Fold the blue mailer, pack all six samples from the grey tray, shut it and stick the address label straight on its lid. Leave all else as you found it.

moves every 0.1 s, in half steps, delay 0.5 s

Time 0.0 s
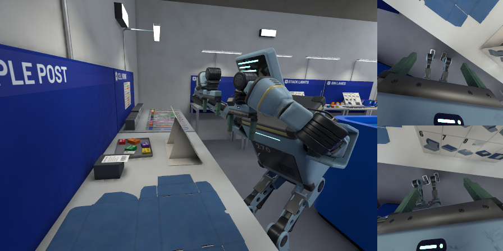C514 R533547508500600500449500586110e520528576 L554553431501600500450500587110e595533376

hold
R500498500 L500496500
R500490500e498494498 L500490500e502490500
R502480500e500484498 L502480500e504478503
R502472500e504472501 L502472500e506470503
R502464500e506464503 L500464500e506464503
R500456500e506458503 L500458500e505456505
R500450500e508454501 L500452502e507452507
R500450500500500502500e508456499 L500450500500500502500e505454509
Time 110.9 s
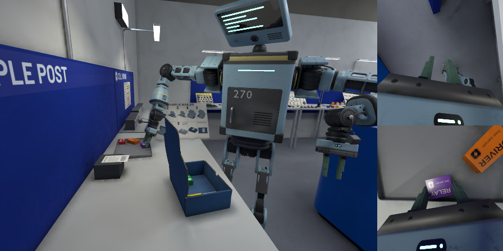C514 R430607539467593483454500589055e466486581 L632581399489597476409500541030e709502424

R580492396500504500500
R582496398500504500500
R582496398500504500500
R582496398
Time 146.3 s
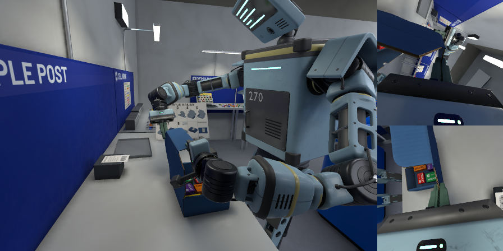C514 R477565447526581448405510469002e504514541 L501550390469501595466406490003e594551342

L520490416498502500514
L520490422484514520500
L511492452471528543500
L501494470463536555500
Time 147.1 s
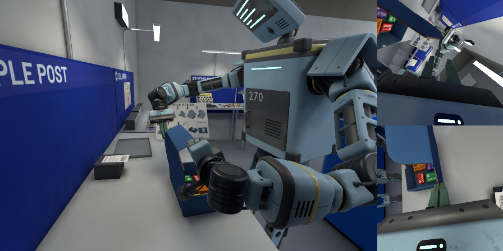C514 R477565447526582448405510469002e504514541 L505547375476505597465406496030e591544337

L494506484459538557500
L492508488459538557500e482468492
L490512490459538559500e494474488
L490514492461538559500
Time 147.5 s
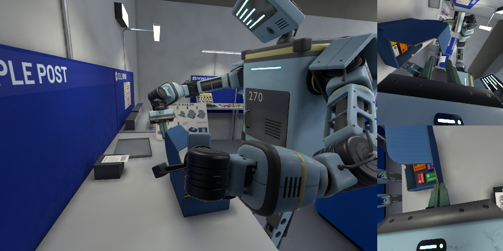C514 R477565447526581448405510469002e504514541 L504546370495524597505403525030e582537337

L488514496461538559500
L488514496461536559500
L486512496463534555500
L492508498477522535500
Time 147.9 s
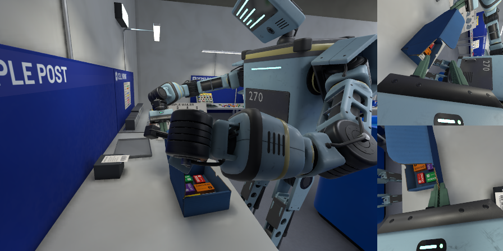C514 R477565447526581448405510469002e504514541 L503548366505556583559432543050e575528335

hold
hold
hold
hold
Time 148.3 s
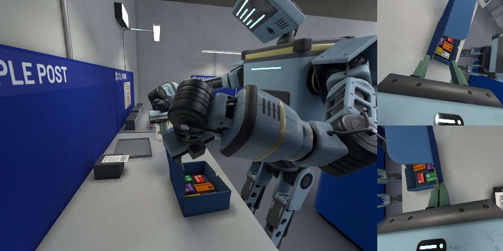C514 R477565447526581448405510469002e504514541 L500551365495578562591478535050e578527333

hold
R502498500 L502500500
hold
hold
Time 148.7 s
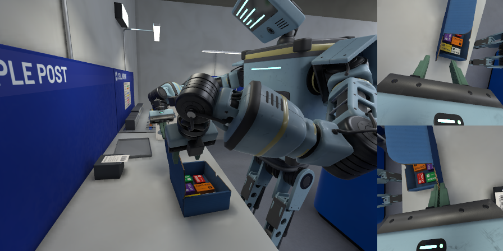C514 R477565447526581448405510469002e504514541 L500552365491582557595489530050e578528332

hold
L494526518
L487552536500500500490
L489558540
L493544532500500502485
L498530522
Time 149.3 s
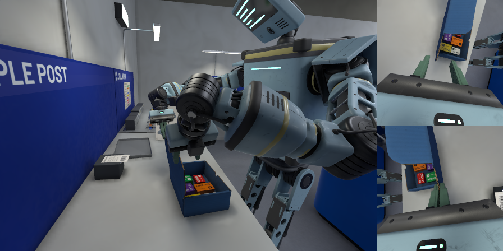C514 R477565447526582448405510469002e504514541 L500552365491582557595489530050e578528332

L500518512500500500471
hold
hold
L500500500
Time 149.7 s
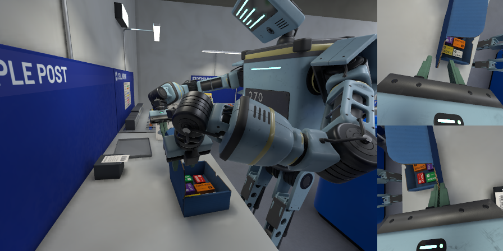C514 R477565447526582448405510469002e504514541 L498562372491581557595489530029e578533336

R502498500500504500500 L500500502500496500500
R506498502502522500500 L506498504498476500500
R514498502504544502500 L512498506496456498500
R520496502504556502500 L516498510496444498500
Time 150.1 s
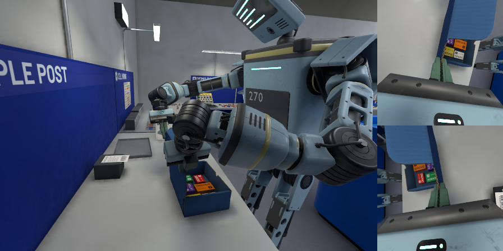C514 R477565447526582448405510469002e504514541 L497565374491582557595489530002e578534337

R522496500504560500500 L516498512494438498500
R520498496506562500500e510504518 L514498512494436496500
R520498494506564500500e510530500 L510498514496436496500e526520501
R518500492506566500500e510554484 L508500518496434496500
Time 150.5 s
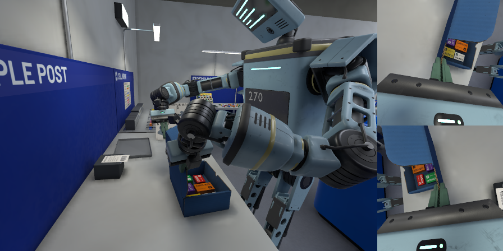C514 R478565447516583446401510486002e505513546 L499565374482583553588490546002e583536335

R518502490508568500500e509572464 L508500518494432496500
R518500484508574500500e509582436 L506498522494426496500
R518502482508584502500e500570410 L503500526494416496500
R516504478510588502500e488538394 L499500526494414496500
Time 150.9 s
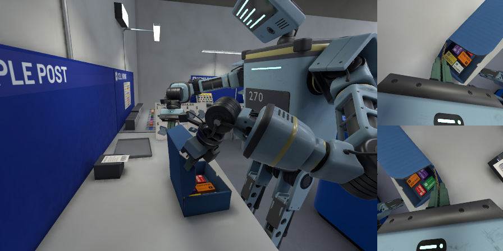C514 R483564447489585448406508533002e508515550 L502564377461585535557492582002e592540333

R509502476508584502500e486520386 L495500526494416498500
R506502480506568500500e494514404 L494498520496432498500
R506504488504544500500 L496500514498456498500
R500502500502500498500 L498498502502500500500
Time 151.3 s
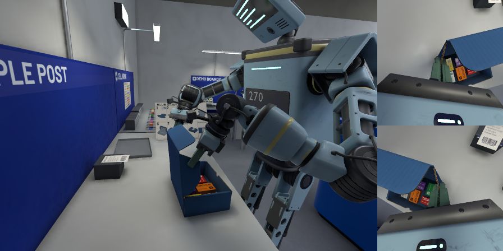C514 R486564444466587464433504574002e509527543 L503564381452587509512496599002e591543336

R496502516496448498500e505498570 L504500488506552502500
R493502524492416496500 L506500478508584504500
R489502524492410496500 L503500476508590504500
R484502520494418498500 L499500476508582502500
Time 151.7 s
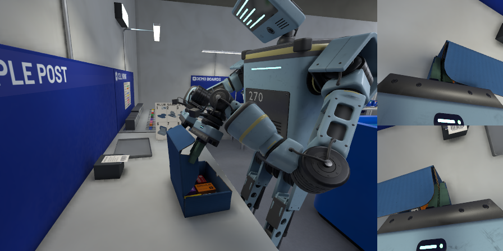C514 R488564440451587494485499599002e507534518 L502564386457587476455502589002e577550353

R484500514496434498500 L496502480506566502500
R488500508496456500526 L496500488504544502526
L498500496502520502500
hold
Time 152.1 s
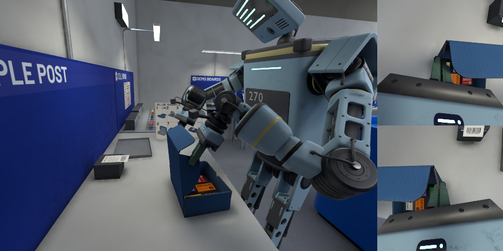C514 R486564444464587466438504578002e509531538 L503564381451587506506496600002e589545339

L500500498
R500500502500500500500
hold
R502482514 L510482490
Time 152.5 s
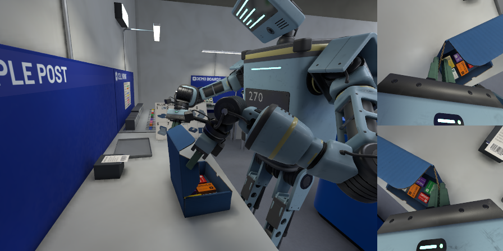C514 R484564446479586453415507551016e511527547 L503564379456586526540493591025e592541333

R511442540502496500500 L531442471500504500500
R511420556498500490522 L541420459508500494522
R505432552489516470500 L537434461524484481500
R495458540483532448500 L521460466541470467500
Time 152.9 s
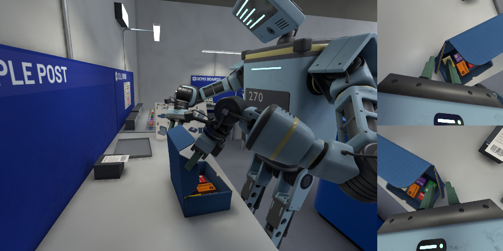C514 R484564446479586453415507551028e511527547 L503564379456586526540493591028e593541333

R487476528479542432500 L505478468555458457500
R482486520476548426500e512500518 L495488472563452451500
R480492516476550424500e512504516 L493492476563450451500
R480494514478550422540 L496496480561452449540
